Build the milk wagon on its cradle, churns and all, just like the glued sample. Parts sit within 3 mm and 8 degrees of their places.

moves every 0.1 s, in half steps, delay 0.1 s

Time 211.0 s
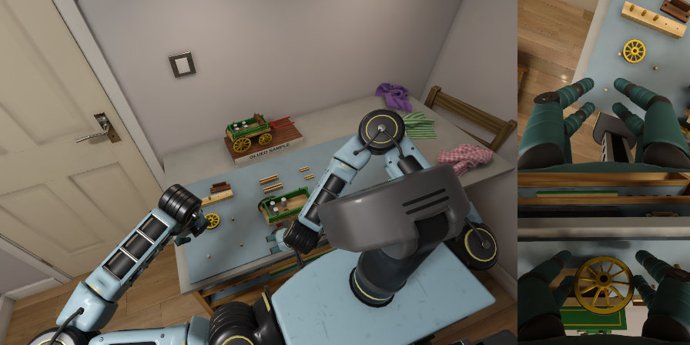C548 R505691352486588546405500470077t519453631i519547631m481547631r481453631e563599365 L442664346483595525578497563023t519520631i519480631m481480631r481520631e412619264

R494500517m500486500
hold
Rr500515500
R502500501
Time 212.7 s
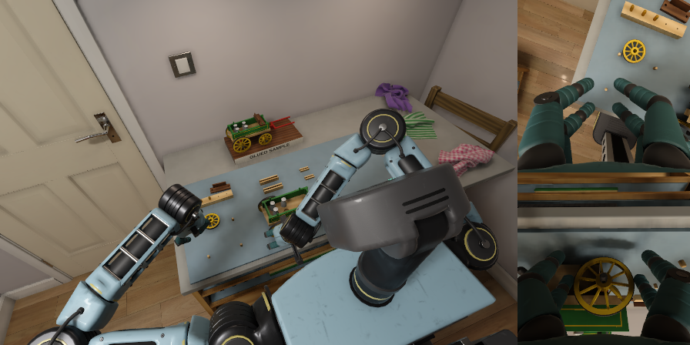C548 R504691354486588545404500470093t519445631i519554631m481551632r481449632e563599366 L442664346483595525578497563023t519520631i519480631m481480631r481520631e412619264

R512456470m500503499
R515440463
R514438467r500499500
R510448476
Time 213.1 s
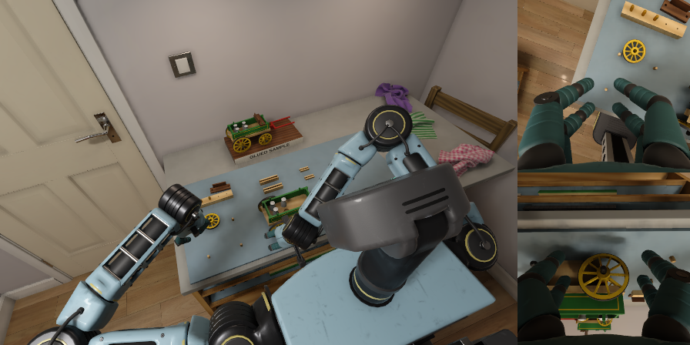C548 R505683349486588546405500470093t519445631i519554631m481555631r481446631e566594364 L442664346483595525578497563023t519520631i519480631m481480631r481520631e412619264

R507468486
hold
hold
hold
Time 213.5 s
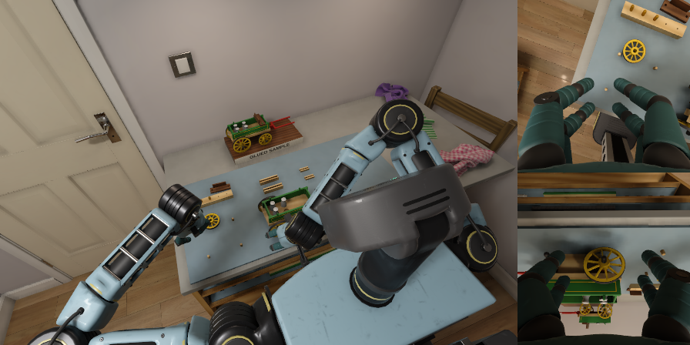C548 R506678347486588545405500470093t519445631i519554631m481555631r481445631e567592363 L442664346483595525578497563023t519520631i519480631m481480631r481520631e412619264

hold
hold
hold
hold
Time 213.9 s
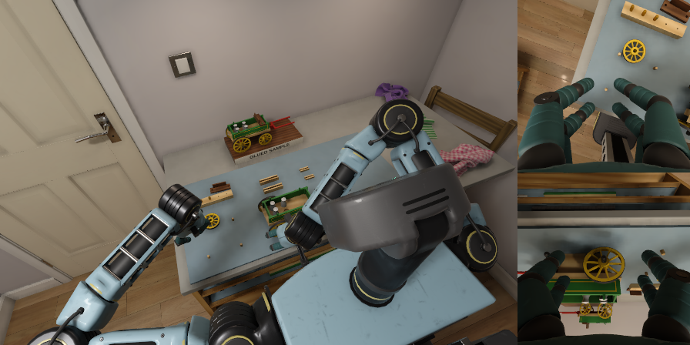C548 R506678347486588546404500470093t519445631i519554631m481555631r481445631e567592363 L442664346483595525578497563023t519520631i519480631m481480631r481520631e412619264

R506480502t500509500i500490500m500491500r500510500
R513462505497502501500t500511500i500488500m500488500r500512500
R536452512496510501500t500511500i500488500m500489500r500512500
R562454524492518497500t500511500i500488500m500489500r500512500
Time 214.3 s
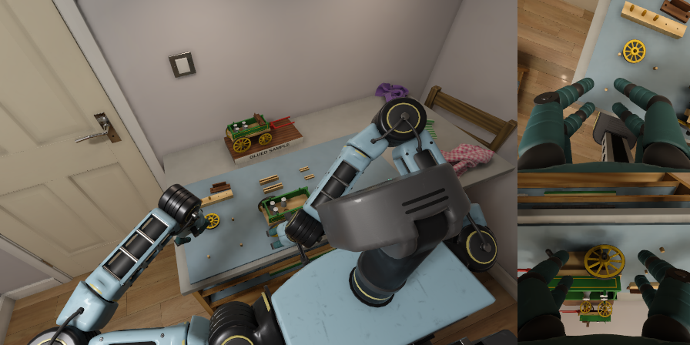C548 R507674348486588545404500471076t519454631i519546631m481547631r481454631e572590364 L442664346483595525578497563023t519520631i519480631m481480631r481520631e412619264

R592462540484536497500t500511500i500488500m500489500r500512500e603488515
R616474555476552496500t500511500i500488500m500489500r500512500e629500518
R638484565472568496500t500512500i500488500m500488500r500512500
R650492567466578499500t500511500i500489500m500488500r500512500
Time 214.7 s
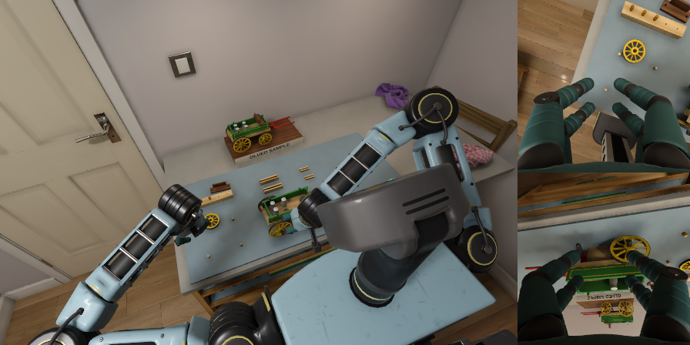C548 R523668355496593538400499493049t519467631i519532631m481534631r481467631e594589367 L442664346483595525578497563023t519520631i519480631m481480631r481520631e412619264

R657498565465582503500t500505499i500493499m500493499r500507499
R658502563464584506500t500516495i500476492m500476492r500524492e686566465
R659502560465586509500t500505498i500493498m500492498r500507498e684582441
R660500558468586514500t500513496i500481493m500481493r500519493
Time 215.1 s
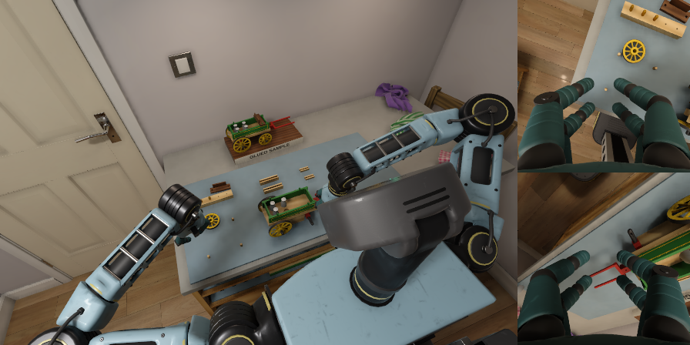C548 R550668368506599516409499541017t519482629i519515628m481517628r481485628e627600362 L442664346483595525578497563023t519520631i519480631m481480631r481520631e412619264

R660500558470584519500t500494502i500510503m500508503r500491503
R661502560473584522500t500493503i500511504r500489504
R662504563477584524500m500512504
R663504561480584527500
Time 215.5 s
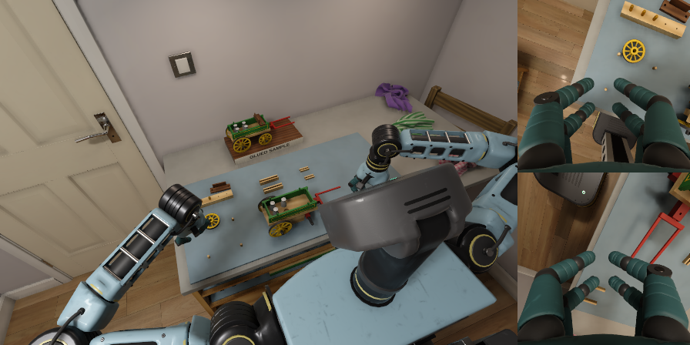C548 R578667379495600497440500580024t519479631i519519630m481519630r481481630e652623343 L442664346483595525578497563023t519520631i519480631m481480631r481520631e412619264

R662504558484584528500
R661504556488584530500
R655510554492580529500
R645520551495572526500e504554440
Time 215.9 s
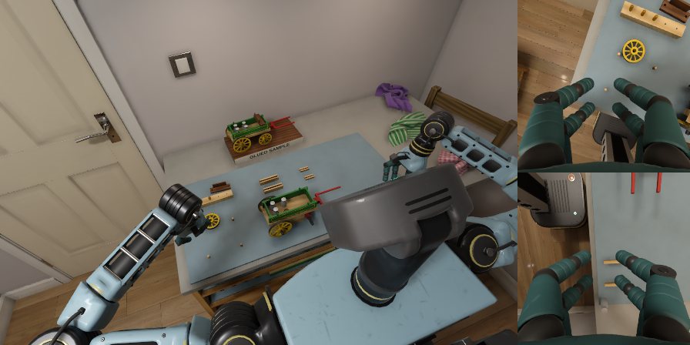C548 R606668390473596494485502599029t519477631i519523631m481523631r481477631e658639326 L442664346483595525578497563023t519520631i519480631m481480631r481520631e412619264

R623534543500556519500e500540458
R594546535502540513500e498526474
R562560522502524507500e498518480
R538566511501514503500e499514485
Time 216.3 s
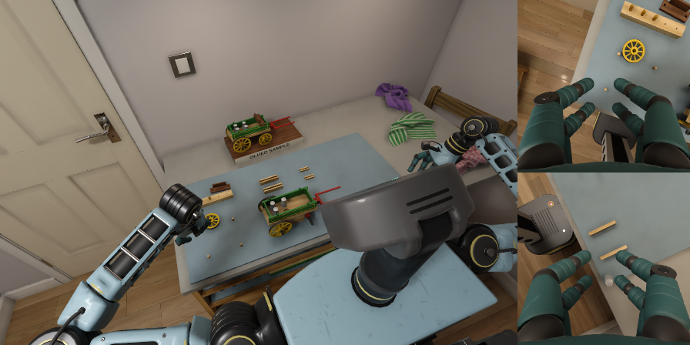C548 R626674397460592504517503599029t519477631i519523631m481523631r481477631e658645320 L442664346483595525578497563023t519520631i519480631m481480631r481520631e412619264

R520560505e498514489
R508546501e499508491
R503528499
hold
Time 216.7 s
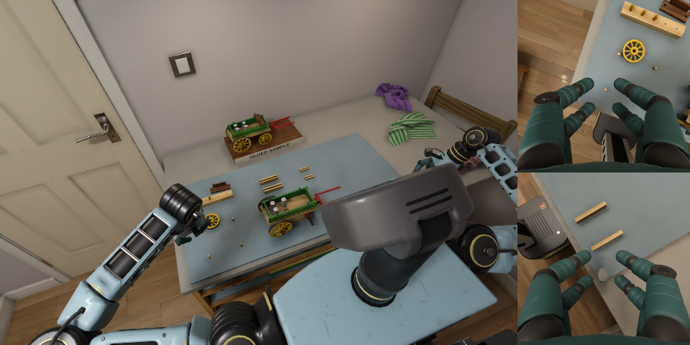C548 R630684399460591506520503598029t519477631i519523631m481523631r481477631e657646318 L442664346483595525578497563023t519520631i519480631m481480631r481520631e412619264

hold
hold
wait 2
R499508497
R498516495
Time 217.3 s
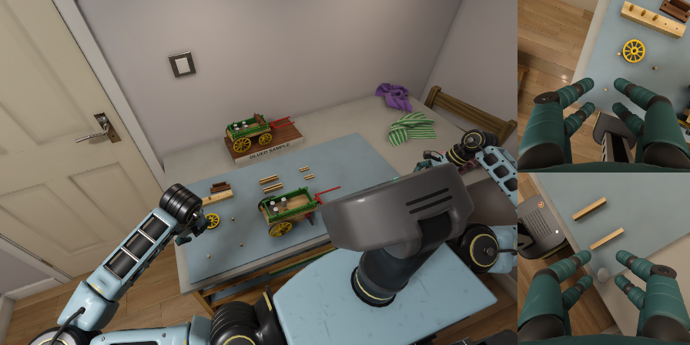C548 R630685399460592506521503598029t519477631i519523631m481523631r481477631e657646318 L442664346483595525578497563023t519520631i519480631m481480631r481520631e412619264

R498520495500502500500
R499518496
R499512497
hold
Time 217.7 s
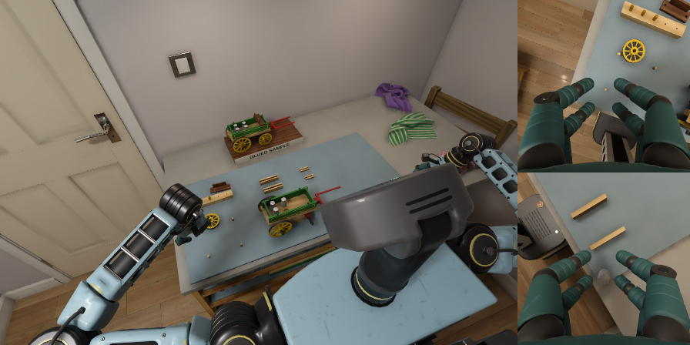C548 R630688398460592506521503598029t519477631i519523631m481523631r481477631e657647317 L442664346483595525578497563023t519520631i519480631m481480631r481520631e412619264

hold
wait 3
R501498498t500505500i500495500m500490500r500505500
hold
Rt500505500i500495500m500495500r500506500
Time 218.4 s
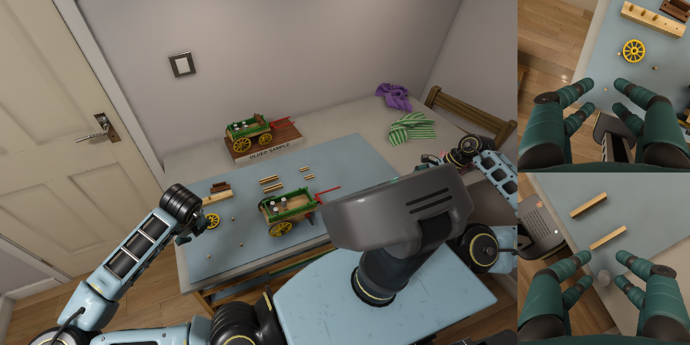C548 R629689398460592506521503598025t519480631i519521631m481519631r481479631e657647317 L442664346483595525578497563023t519520631i519480631m481480631r481520631e412619264

Rt500505500i500495500m500497500r500506500
Rt500505500i500495500m500498500r500505500
Rt500508497i500487495m500487495r500513495
Rt500516492i500475487m500473487r500526487
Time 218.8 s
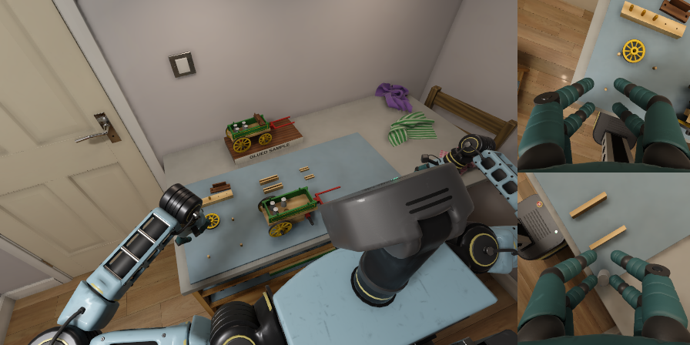C548 R630689398460592506521503598012t519486631i519514631m481514631r481485631e657647317 L442664346483595525578497563023t519520631i519480631m481480631r481520631e412619264

Rt500499501i500501501m500499500r500502500
R501492498t500495503
R501482498m500501501
R501472498m500499500
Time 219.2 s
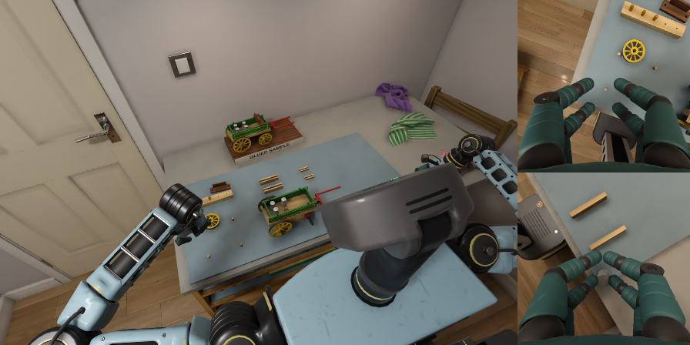C548 R630689398460592506522503598004t519489630i519509629m481514631r481485632e657647317 L442664346483595525578497563023t519520631i519480631m481480631r481520631e412619264

R498468499r500503499
R498474499r500503499
Rm500497499
Rr500504499
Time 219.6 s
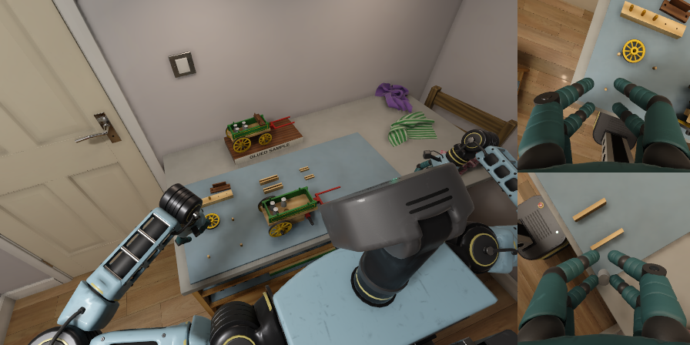C548 R630684398460592506521503598009t519487631i519513631m481515632r481486632e658646318 L442664346483595525578497563023t519520631i519480631m481480631r481520631e412619264

hold
Rm500496499
R501496498r500504499
R499480497e499504502
R497460497m500496498e499504504
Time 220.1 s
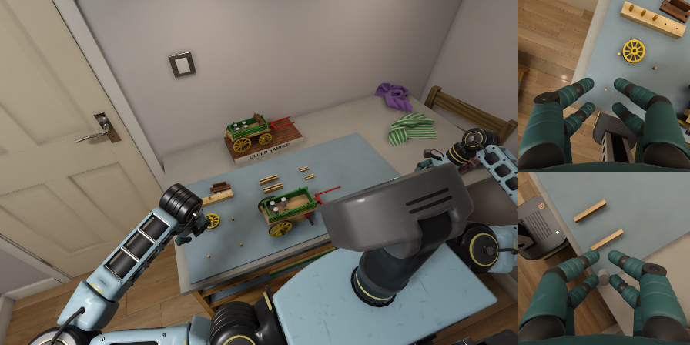C548 R630683398460592506521503598009t519487631i519513631m481515632r481486632e658646318 L442664346483595525578497563023t519520631i519480631m481480631r481520631e412619264

R482442496500504500500m500495498
R462432493500508500500r500505498
R432436487500514500500
R407444482500520500500m500495498
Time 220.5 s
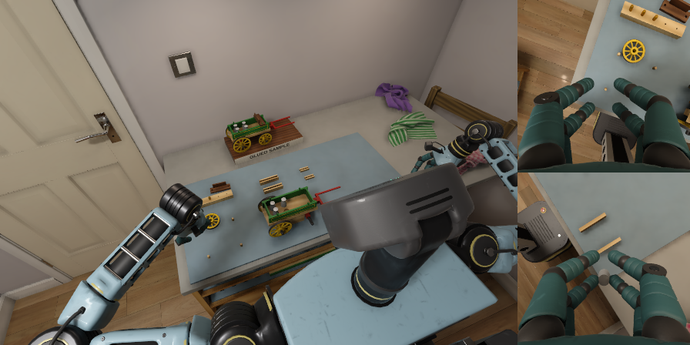C548 R624672398461592508526503597009t519487631i519513631m481514631r481486631e658645319 L442664346483595525578497563023t519520631i519480631m481480631r481520631e412619264

R381460476502526501500e500496506
R364470472502530501500m500494498e499494515
R352478468502534501500r500505498e499484527
R346480468501534503500e496466547
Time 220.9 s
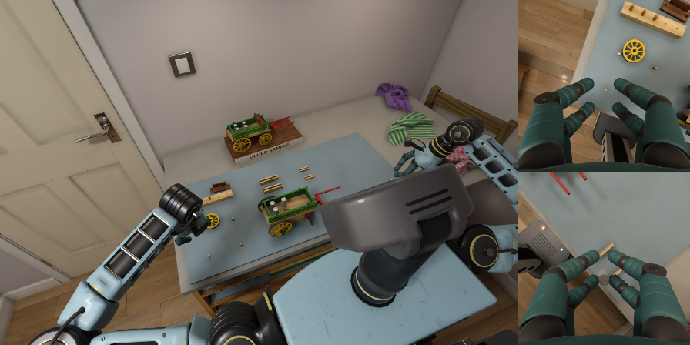C548 R602666394464592515542501591009t519487631i519513631m481514631r481486631e658643321 L442664346483595525578497563023t519520631i519480631m481480631r481520631e412619264

R344482467501534503500m500494498r500506498
R342482466501534504500
R342484466501536504500
R342484468499536504500m500493498
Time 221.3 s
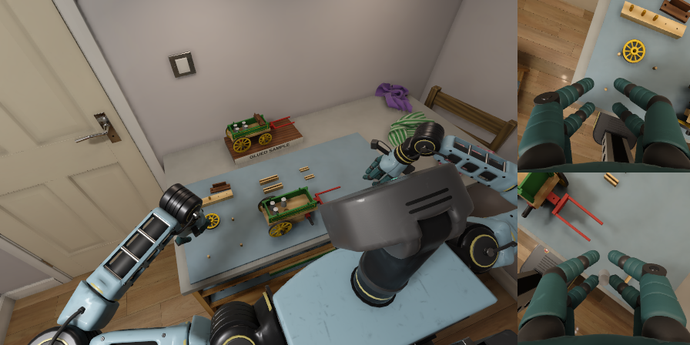C548 R575663388469592523561501579009t519487631i519513631m481514631r481486631e655630336 L442664346483595525578497563023t519520631i519480631m481480631r481520631e412619264

R344484469501534503500e414364627
R344484469501534503500e381360622
R345486469501534503500e352366607
R345486469501534503500r500507498e331384589
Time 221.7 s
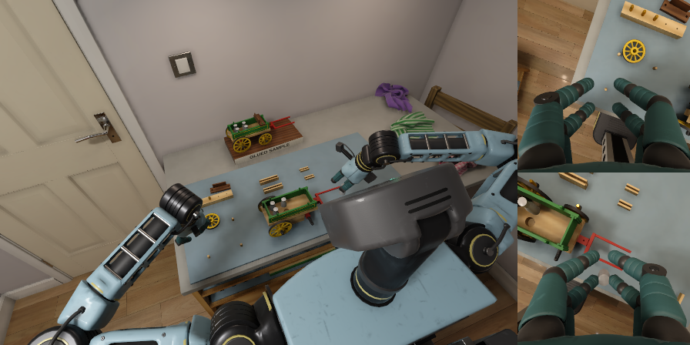C548 R552661384474592529575500567009t519487631i519513631m481514631r481486631e643612353 L442664346483595525577497563023t519520631i519480631m481480631r481520631e412619264

R342486468501532503500e315404569
R342488468501530504500m500493497r500507497e312428547
R352494470501522504500
R372506472501516504500
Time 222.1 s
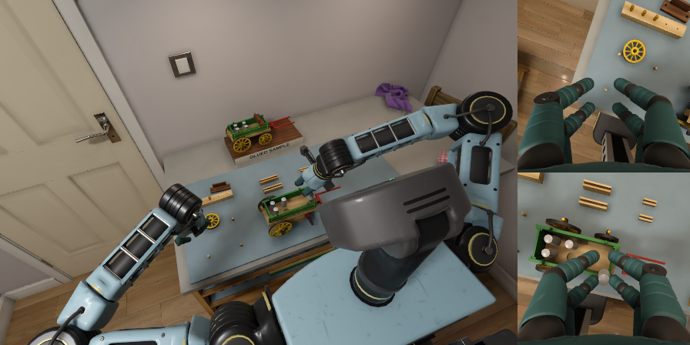C548 R522659379481592534587500549009t519487631i519513631m481514631r481486631e605592367 L442664346483595525577497563023t519520631i519480631m481480631r481520631e412619264

R410524479
R445538487m500492498
R474546495
R492546499r500508498
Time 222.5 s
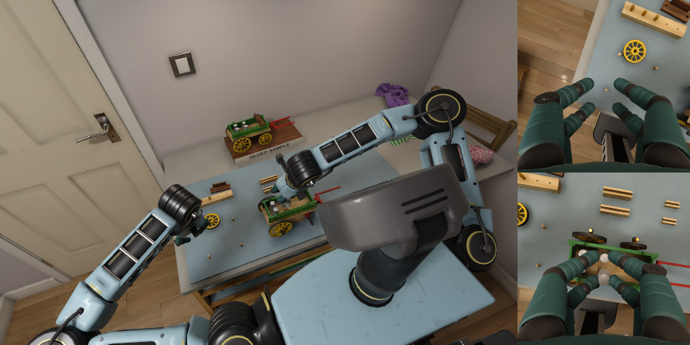C548 R509664376481592535589500546009t519487631i519513631m481513631r481486631e589592369 L442664346483595525578497563023t519520631i519480631m481480631r481520631e412619264

R500538500
R503530499m500492497r500508497
R503518499
hold
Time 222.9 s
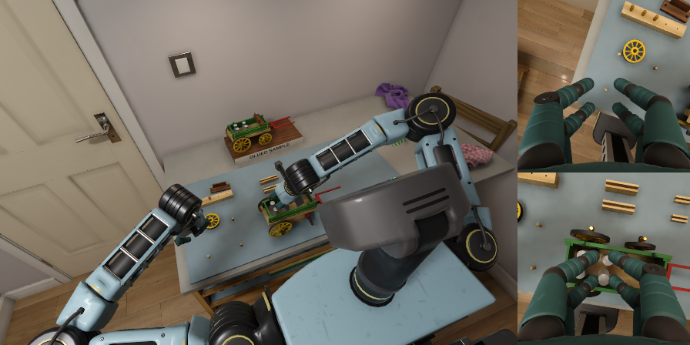C548 R509670376481592535589501546009t519487631i519513631m481513632r481486631e588595370 L442664346483595525578497563023t519520631i519480631m481480631r481520631e412619264

R503502499r500508497
hold
Rm500492496r500509497
hold
R504500499
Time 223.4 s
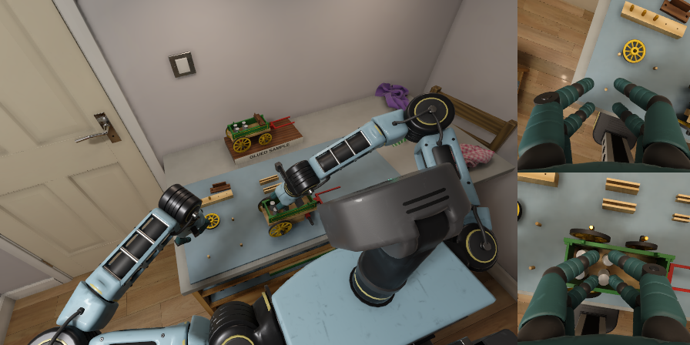C548 R509670376480592535589501546009t519487631i519513631m481513631r481486631e588595370 L442664346483595525578497563023t519520631i519480631m481480631r481520631e412619264

R506500500
hold
hold
R504502499
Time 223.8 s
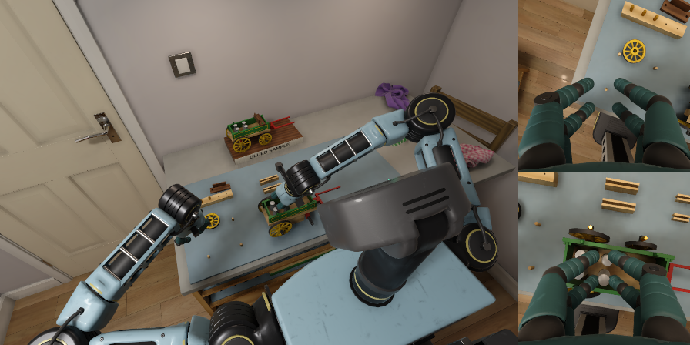C548 R509671376480592535589501546009t519487631i519513631m481513631r481486631e588595370 L442664346483595525578497563023t519520631i519480631m481480631r481520631e412619264

R504506499
hold
Rr500509497
Rm500491497
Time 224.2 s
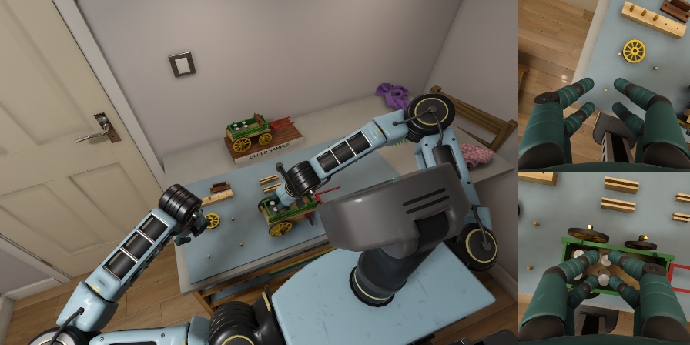C548 R509671376480592535589501546009t519487631i519513631m481513631r481486631e588595371 L442664346483595525578497563023t519520631i519480631m481480631r481520631e412619264

hold
Rr500510496
hold
hold
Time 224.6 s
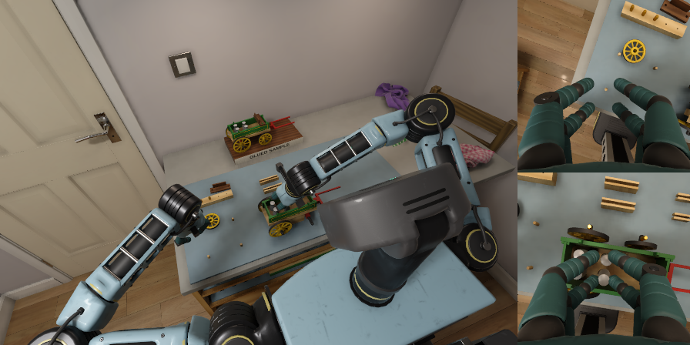C548 R509671376480592535589501546009t519487631i519513631m481513631r481487631e588595371 L442664346483595525578497563023t519520631i519480631m481480631r481520631e412619264

hold
R504500499
hold
Rm500491498
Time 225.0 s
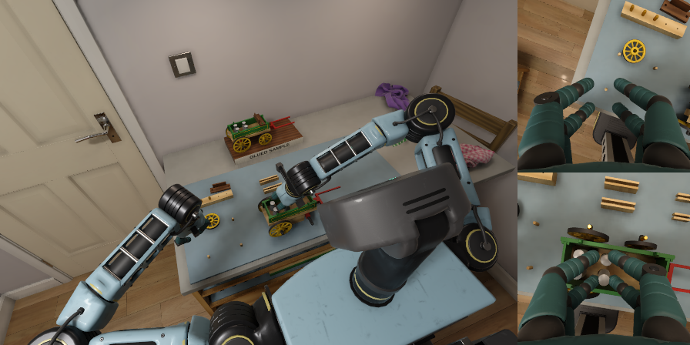C548 R509671376480592535589501546009t519487631i519513631m481513631r481487631e588595371 L442664346483595525578497563023t519520631i519480631m481480631r481520631e412619264

hold
hold
R503498499
R503496499m500491497
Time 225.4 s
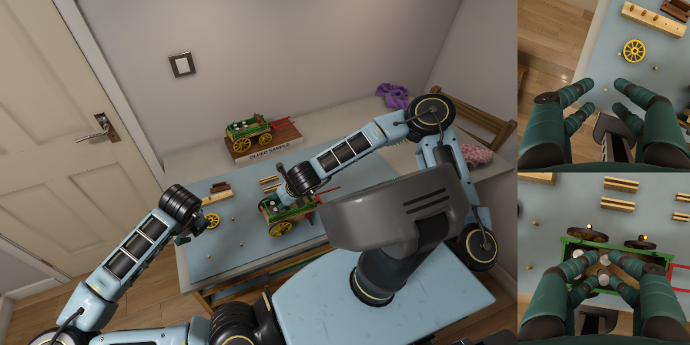C548 R510671376480592535589501546009t519487631i519513631m481513632r481487631e588595371 L442664346483595525578497563023t519520631i519480631m481480631r481520631e412619264

R503494499
R501496498497500501500m500490496
hold
R500500500r500510497
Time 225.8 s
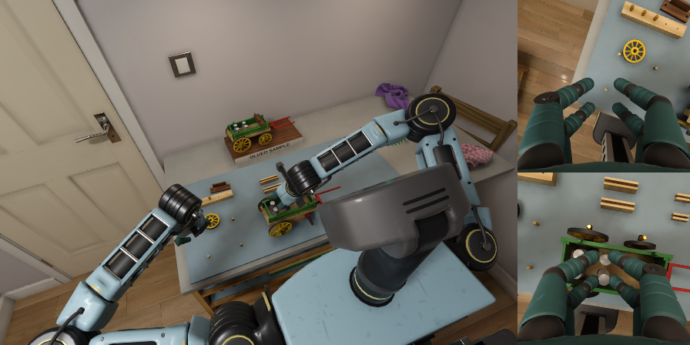C548 R509671376480592534589502546009t519487631i519513631m481513632r481487631e589595371 L442664346483595525578497563023t519520631i519480631m481480631r481520631e412619264

R500504500
R503506499m500490496
R503506499
hold
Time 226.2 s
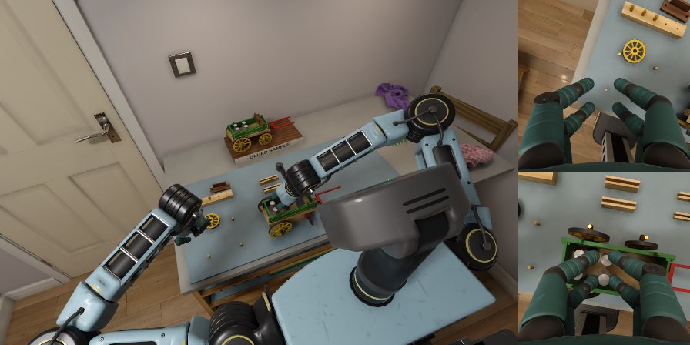C548 R509671376480592534589502546009t519487631i519513631m481513632r481487631e589596371 L442664346483595525578497563023t519520631i519480631m481480631r481520631e412619264

Rm500490495
hold
Rr500511496
hold
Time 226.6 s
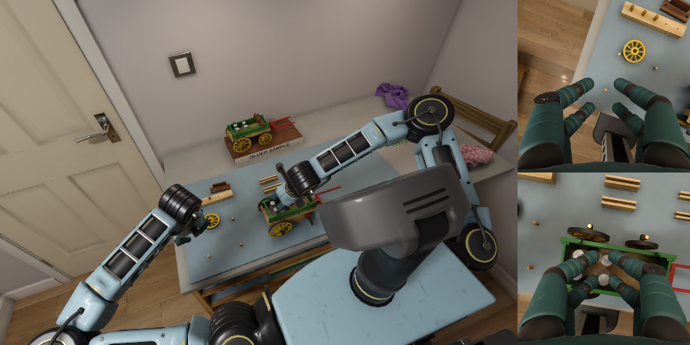C548 R509672376480592534589502546009t519487631i519513631m481513631r481487632e588596371 L442664346483595525578497563023t519520631i519480631m481480631r481520631e412619264

R503500499
R503502499
R503502499499500502500r500511495e499496497
hold
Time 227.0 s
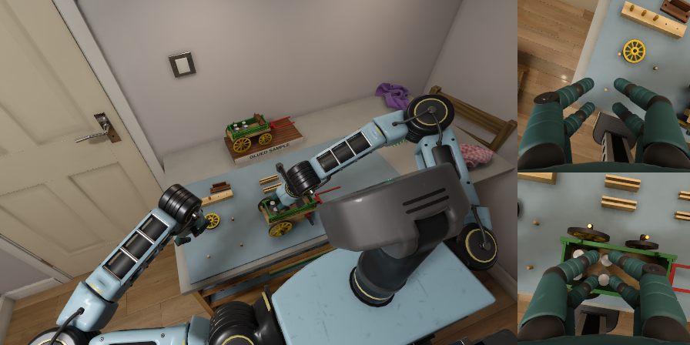C548 R509672376480592534589502546009t519487631i519513631m481513631r481487631e588596371 L442664346483595525578497563023t519520631i519480631m481480631r481520631e412619264

hold
hold
Rt500494500i500506500m500495497r500504497
Rt500492500i500507500m500497497r500501497
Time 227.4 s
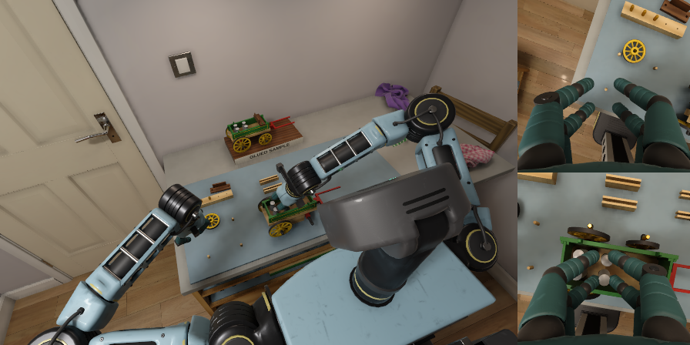C548 R509672376479592534589503546010t519487631i519513631m481514631r481487631e588595371 L442664346483595525578497563023t519520631i519480631m481480631r481520631e412619264

Rm500498497r500500497
Rt500497500m500499498r500500498
Rm500501499r500499499
R503498499m500502500r500499500
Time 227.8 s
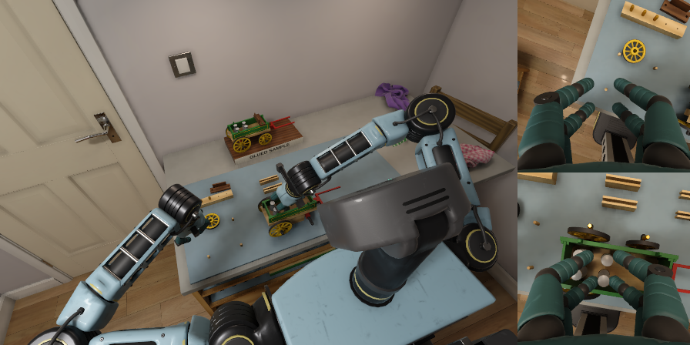C548 R509672376479592534589503546023t519480631i519520631m481514629r481485629e588595370 L442664346483595525578497563023t519520631i519480631m481480631r481520631e412619264

R503494499m500503501r500498501
R503484499m500504502r500497502
R501474498m500504502r500496502
R503464499
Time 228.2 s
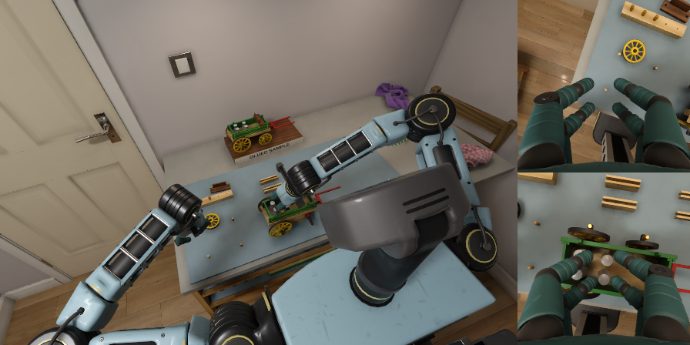C548 R509671376479592534589503546024t519480631i519520631m481518630r481483630e589594370 L442664346483595525578497563023t519520631i519480631m481480631r481520631e412619264

R503462497
R503470499
hold
hold
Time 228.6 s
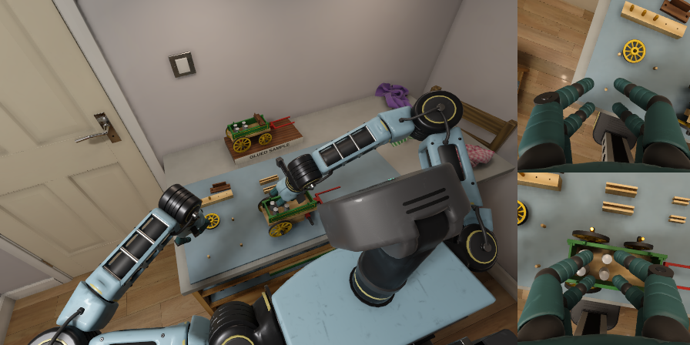C548 R509665376479592534589503546024t519480631i519520631m481519631r481481631e590593369 L442664346483595525578497563023t519520631i519480631m481480631r481520631e412619264

hold
hold
R522498503
R545496509
R581492518498500499500
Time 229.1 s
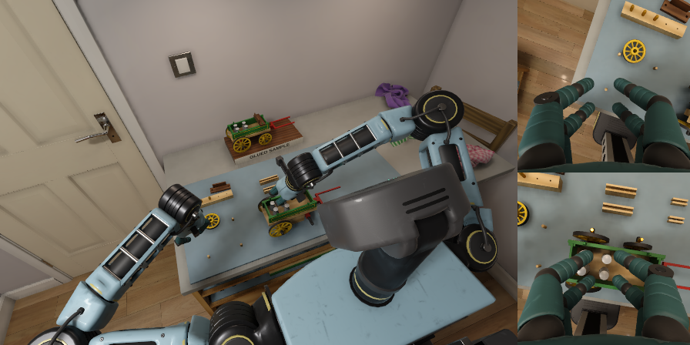C548 R510665376479592534589503546024t519480631i519520631m481519631r481480631e591593369 L442664346483595525578497563023t519520631i519480631m481480631r481520631e412619264

R612490526497500497500
R637488533e642520475
R651488536495500496500e656532459
R655486535495500496500e659548445
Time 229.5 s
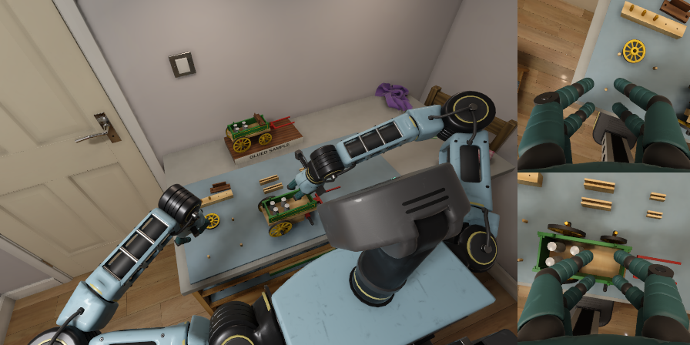C548 R530663381480592532588503547024t519480631i519520631m481520631r481480631e617596366 L442664346483595525578497563023t519520631i519480631m481480631r481520631e412619264

R656486533495500496500e651566432
R654484532496502494500
R654484532494502494500
R648484530
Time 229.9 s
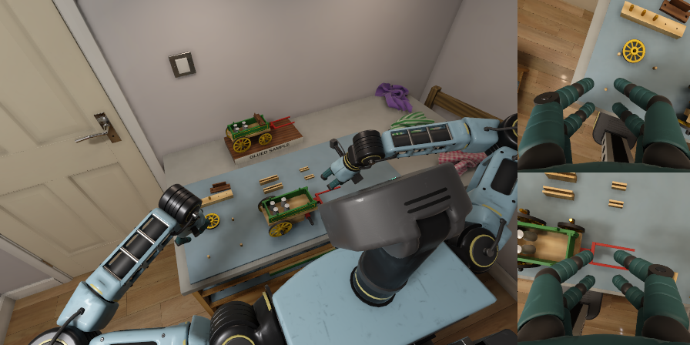C548 R557661388481594530588503547024t519480631i519520631m481520631r481480631e643610352 L442664346483595525578497563023t519520631i519480631m481480631r481520631e412619264

R638486529496500494500
R610490524
R580494519
R545496511
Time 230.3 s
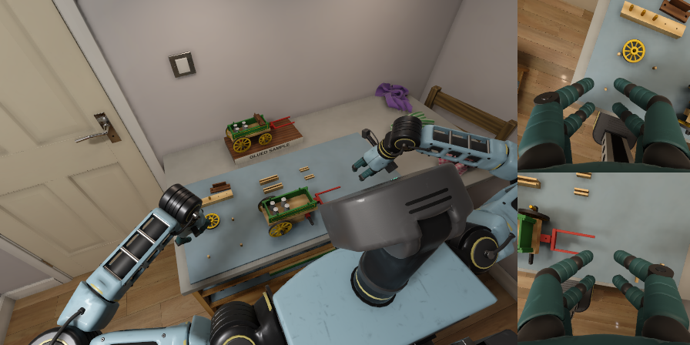C548 R577658392482594528588503547024t519480631i519520631m481520631r481480631e652623342 L442664346483595525578497563023t519520631i519480631m481480631r481520631e412619264

hold
R506498500
hold
hold
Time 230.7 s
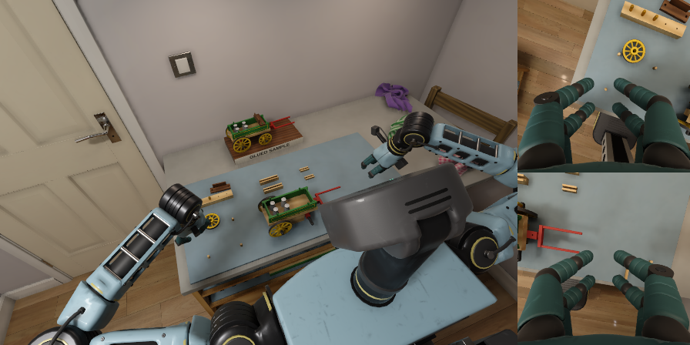C548 R583658394483595527588502547024t519480631i519520631m481520631r481480631e654626339 L442664346483595525578497563023t519520631i519480631m481480631r481520631e412619264

hold
hold
hold
R499498497
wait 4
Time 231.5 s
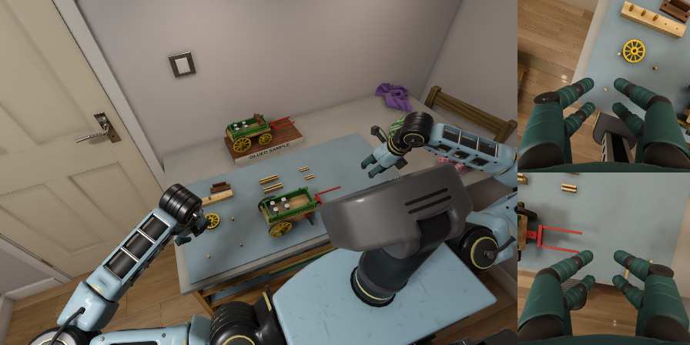C548 R582658394483595527588502547024t519480631i519520631m481520631r481480631e654626339 L442664346483595525578497563023t519520631i519480631m481480631r481520631e412619264

L500500500
L502502505503502499500
L504506512505504498500
L505508521510508495500
L507510530515510495500e497518501
L508514537517512493500e496520499
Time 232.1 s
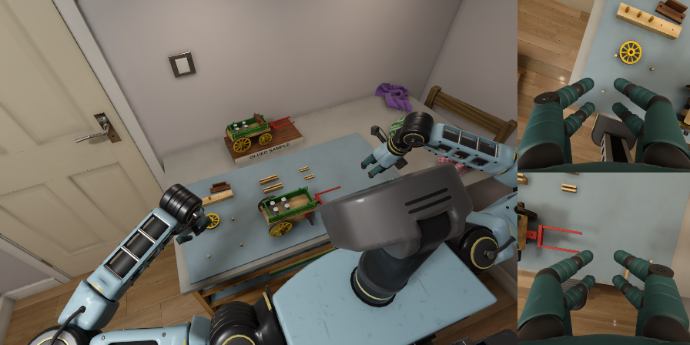C548 R582658394483595527588502547024t519480631i519520631m481520631r481480631e654626339 L443665349486595529579494561023t519520631i519480631m481480631r481520631e412620264

L508516543522514493500e496526499
L506514549524516491500e496526494
L504514550528518493500e498526493
L501514551532520494500e498524487
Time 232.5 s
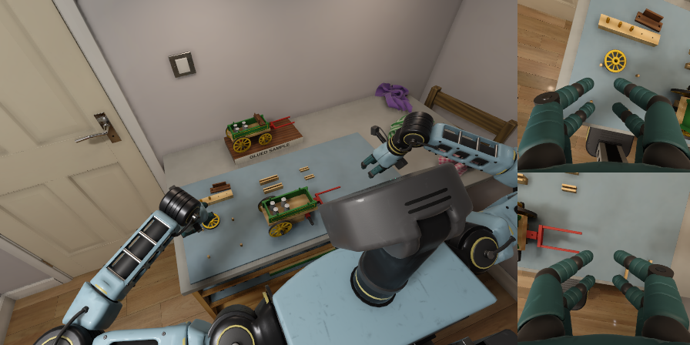C548 R582658394483595527588502547024t519480631i519520631m481520631r481480631e654626339 L445667357493591541584483552023t519520631i519480631m481480631r481520631e412624265

L499512552533520497500e499524485
Re499500502 L493510551536520500500e502526482
L490508547537520502500e503522480
Re499496502 L485506543537520504500e504518476
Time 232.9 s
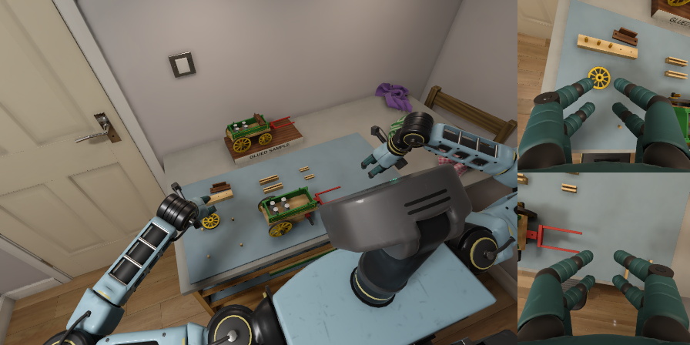C548 R582658394483595527588502547024t519480631i519520631m481520631r481480631e654626339 L445669367500582558589473538023t519520631i519480631m481480631r481520631e412628262

L484504539537522509500e506512477
L484502533536522512500e504508476
L484500528535522516500e505502479
L486500523534522518500e505500480
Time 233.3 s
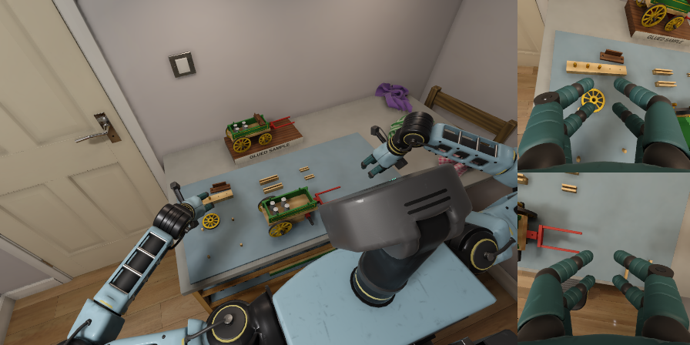C548 R582658394483595527588502547024t519480631i519520631m481520631r481480631e654626339 L442669374504570571593471522023t519520631i519480631m481480631r481520631e412630259

L490500518531524519500e504498482
L496500511529524519500
L499498508525524519500
L504500506523524519500
